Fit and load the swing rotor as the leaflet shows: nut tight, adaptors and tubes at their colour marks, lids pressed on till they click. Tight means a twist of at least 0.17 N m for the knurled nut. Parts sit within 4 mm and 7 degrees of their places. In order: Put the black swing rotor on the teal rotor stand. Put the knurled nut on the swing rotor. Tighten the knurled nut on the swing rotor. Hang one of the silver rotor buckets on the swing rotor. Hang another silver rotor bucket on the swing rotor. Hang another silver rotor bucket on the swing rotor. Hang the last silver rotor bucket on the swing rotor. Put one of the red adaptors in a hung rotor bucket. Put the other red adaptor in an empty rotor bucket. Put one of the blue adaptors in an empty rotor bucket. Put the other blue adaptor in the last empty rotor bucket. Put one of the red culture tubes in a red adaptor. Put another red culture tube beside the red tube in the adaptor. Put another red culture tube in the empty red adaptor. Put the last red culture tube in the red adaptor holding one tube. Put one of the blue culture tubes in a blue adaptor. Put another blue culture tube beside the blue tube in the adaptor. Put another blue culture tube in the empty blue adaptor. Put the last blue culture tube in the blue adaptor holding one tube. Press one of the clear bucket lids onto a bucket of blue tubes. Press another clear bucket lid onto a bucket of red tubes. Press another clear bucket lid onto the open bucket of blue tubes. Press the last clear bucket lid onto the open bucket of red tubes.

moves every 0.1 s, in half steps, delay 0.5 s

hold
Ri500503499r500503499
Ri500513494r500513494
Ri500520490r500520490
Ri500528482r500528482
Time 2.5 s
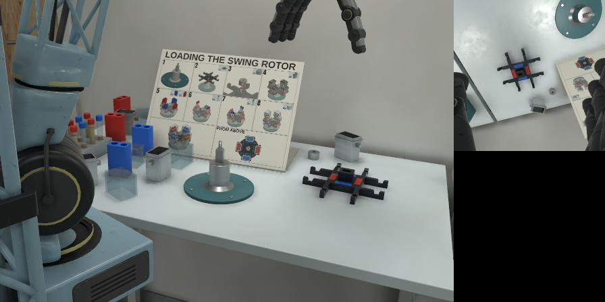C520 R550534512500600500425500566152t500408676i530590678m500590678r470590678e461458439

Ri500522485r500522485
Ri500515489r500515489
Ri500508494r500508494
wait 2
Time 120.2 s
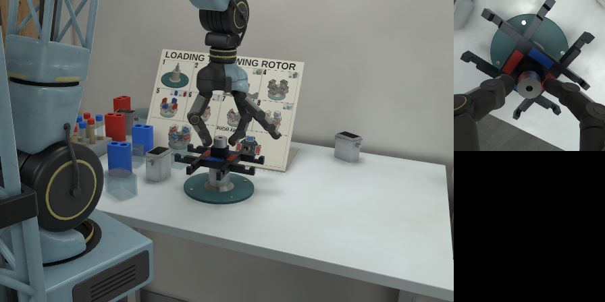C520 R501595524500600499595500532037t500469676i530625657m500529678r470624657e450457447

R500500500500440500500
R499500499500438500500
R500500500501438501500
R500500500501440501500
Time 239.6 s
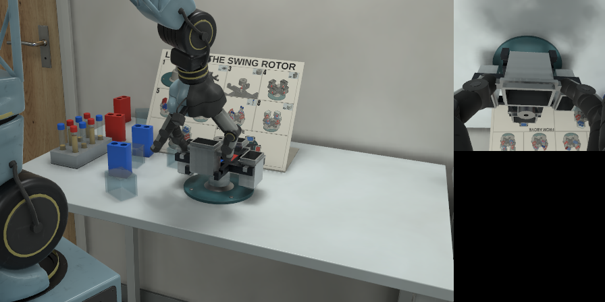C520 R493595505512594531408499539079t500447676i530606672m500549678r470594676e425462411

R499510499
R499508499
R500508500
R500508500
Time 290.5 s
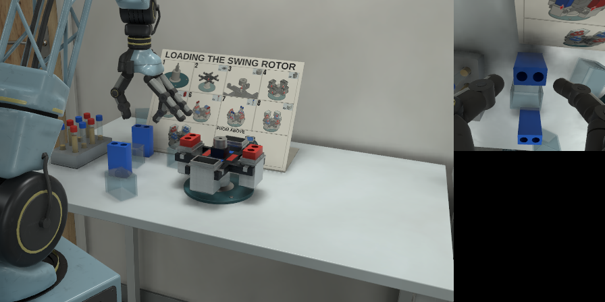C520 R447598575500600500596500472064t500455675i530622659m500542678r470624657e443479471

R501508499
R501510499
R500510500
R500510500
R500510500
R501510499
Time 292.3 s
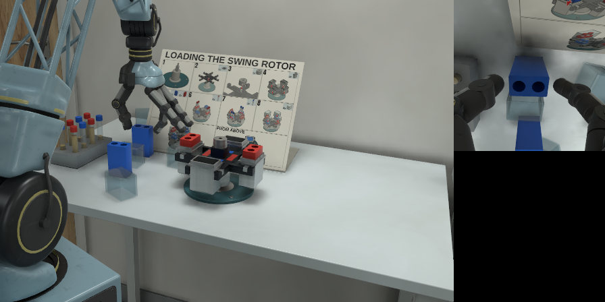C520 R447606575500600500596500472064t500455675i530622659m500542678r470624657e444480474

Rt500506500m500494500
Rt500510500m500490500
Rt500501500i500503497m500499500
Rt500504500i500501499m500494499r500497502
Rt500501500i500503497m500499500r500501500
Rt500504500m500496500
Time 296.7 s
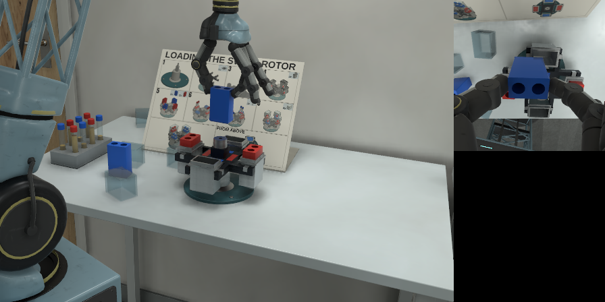C520 R504572545500600500591500459046t500463675i530608670m500532678r470595676e451471447

R507508499
hold
hold
hold
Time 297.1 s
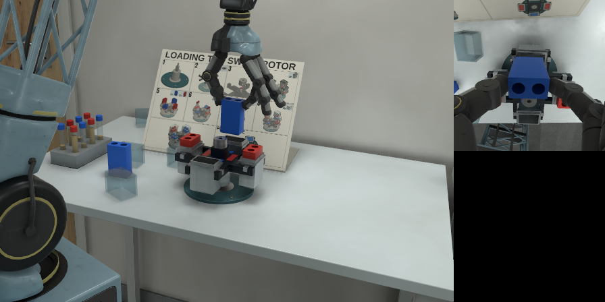C520 R509578542500600500591500459046t500463675i530608670m500532678r470595676e453471448

R497500500
R497502500
R499504501
R499506501501502499500
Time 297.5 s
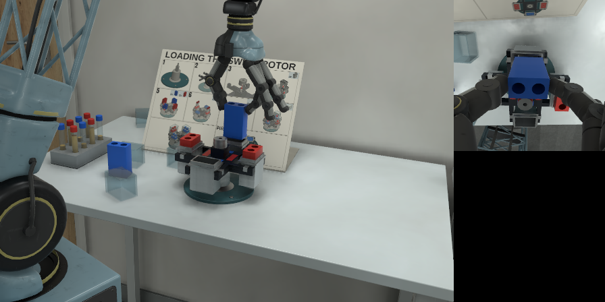C520 R510580542500600500591500459046t500463675i530608670m500532678r470595676e454472449

R497508500
R499506499500500500500
R500508500
R500508500
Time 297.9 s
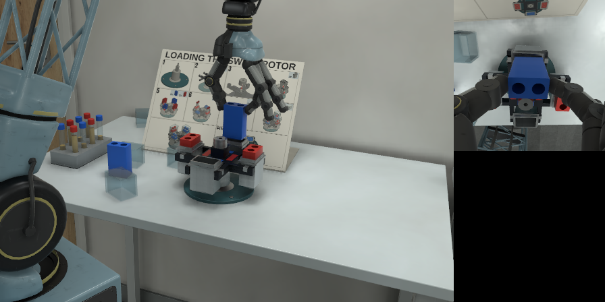C520 R510580542500600500591500459046t500463675i530608670m500532678r470595676e454472449

R499506499
R500504500
R500502500
hold
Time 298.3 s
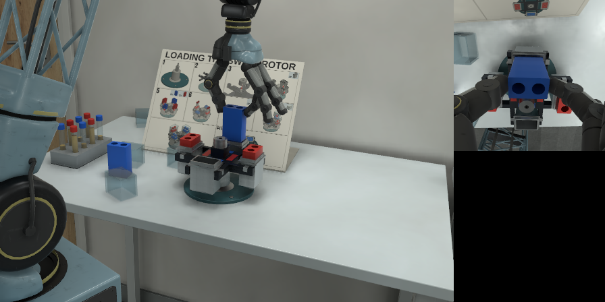C520 R509582542501600500591499459046t500463675i530608670m500532678r470595676e454472449

hold
R500500500
R500502500
R500504500
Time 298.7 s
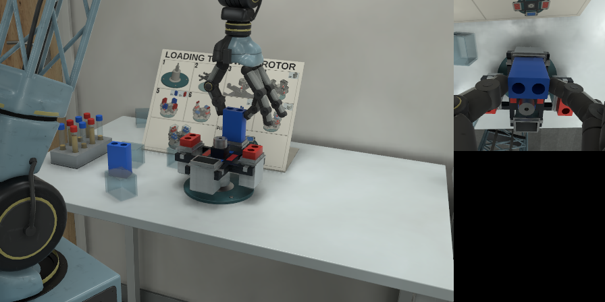C520 R509583542501600500591499459046t500463675i530608670m500532678r470595676e454472449

R500506500
R500508500
R500510500
R501510499
R501510499
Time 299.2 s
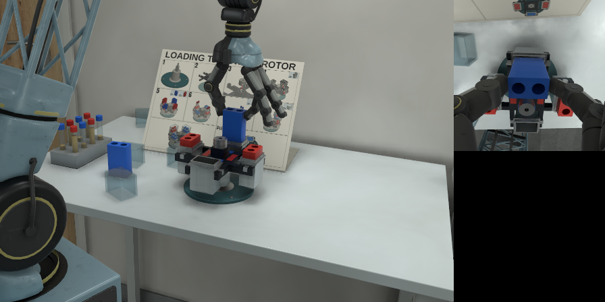C520 R509584542501600500591499459046t500463675i530608670m500532678r470595676e454472450

R500510500
R500512500
R500512500
R501512499
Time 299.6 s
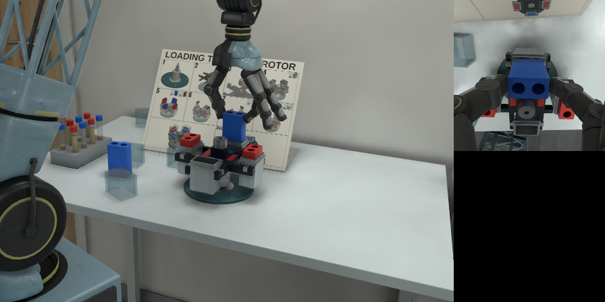C520 R509586542501600500591499459046t500463675i530608670m500532678r470595676e455472450

R500510500
R500510500
R500510500
R500512500
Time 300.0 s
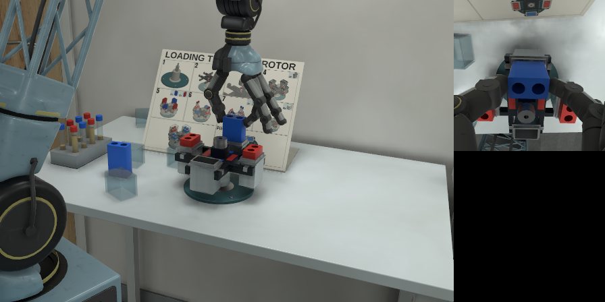C520 R510588542501600500591499459046t500463675i530608670m500532678r470595676e455473451

R499512499
R499510499
R500510500
R500510500
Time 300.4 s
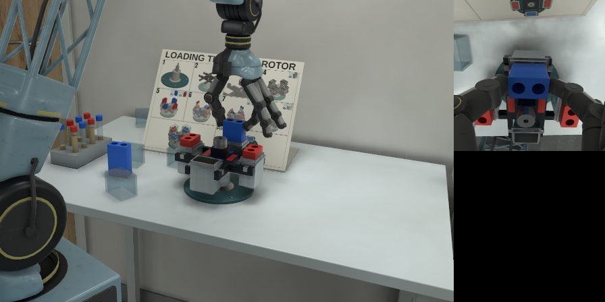C520 R510591542501600500591499459046t500463675i530608670m500532678r470595676e456473452

R500510500
R500508500
R500510500
R501510499
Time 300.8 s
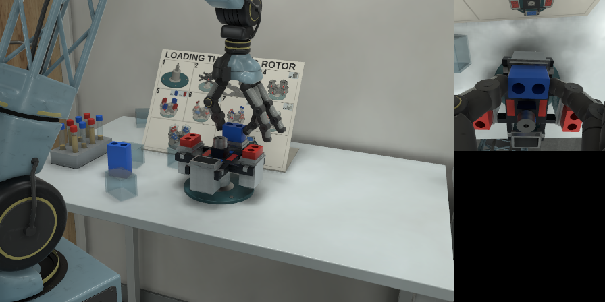C520 R509594542501600500591499459046t500463675i530608670m500532678r470595676e456473452

R501510499
R500508500
R500506500
R500504500
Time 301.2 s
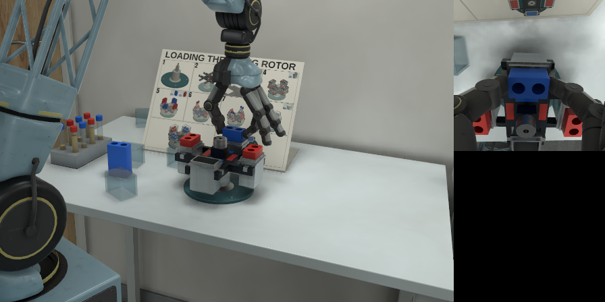C520 R509596542501600500591499459046t500463675i530608670m500532678r470595676e457474453

R500504500
hold
R500500500
hold
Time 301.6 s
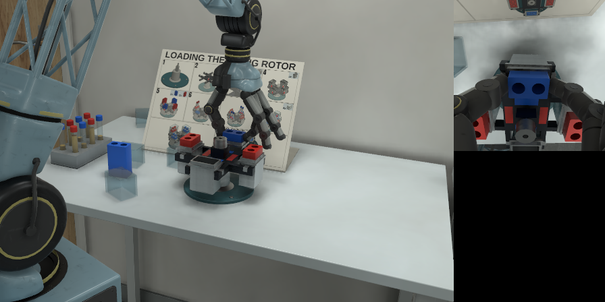C520 R510598542501600500591499459046t500463675i530608670m500532678r470595676e458474454

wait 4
Rt500507499
Rt500503499m500495499
Rt500499500m500501500
hold
Rt500499500m500501500
Rt500499500
Rt500498500m500502500
Rt500494500i500503498m500507500r500505497
Rt500493500i500508494m500509500r500516491
Rt500495500i500507495m500507500r500517491
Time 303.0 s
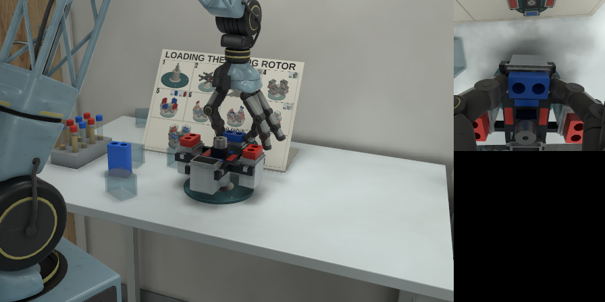C520 R510598542501600500591499459050t500461675i530608670m500535678r470595676e458474454

Ri500513490r500521487
Rr500516489
Rr500511491
Ri500505496r500506495
Ri500505496r500502498
Rr500505496
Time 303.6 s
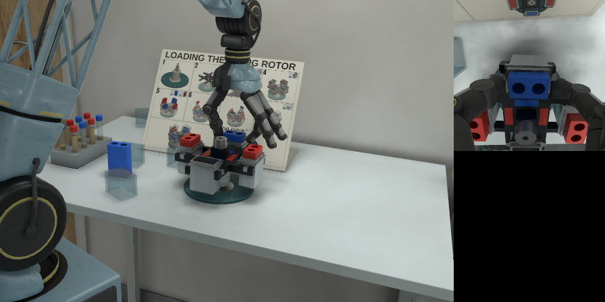C520 R510598542501600500591499459063t500456675i530615666m500542678r470612667e458474454

Rr500503497
hold
Ri500502498
hold
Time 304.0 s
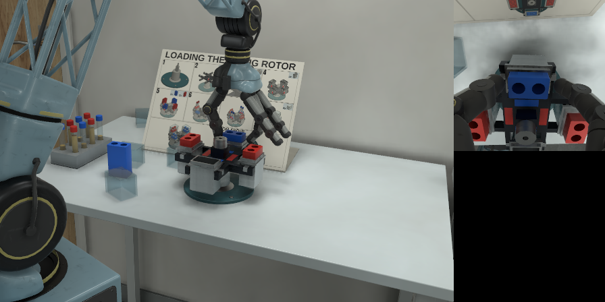C520 R510598542501600500591499459064t500456675i530623659m500543678r470622660e458474454

hold
R499492499
R499484499
R500472500i500503497
R499462501
